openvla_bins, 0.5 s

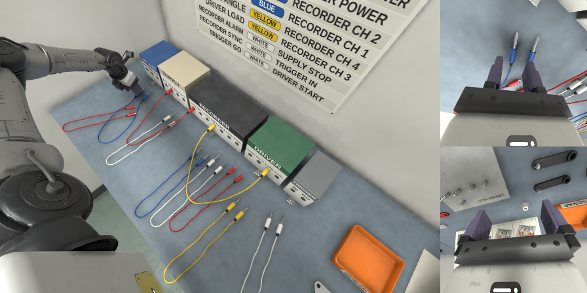R 437 506 355, 0 47 88, -64 -67 36, 94. L -381 -254 855, 9 30 95, 90 37 -20, 39. Base. Head 50 62. Camera 1509, 0 -47 -88

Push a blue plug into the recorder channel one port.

128 128 128 128 128 128 255 127 134 142 128 128 128 68 128 128 128 128 128
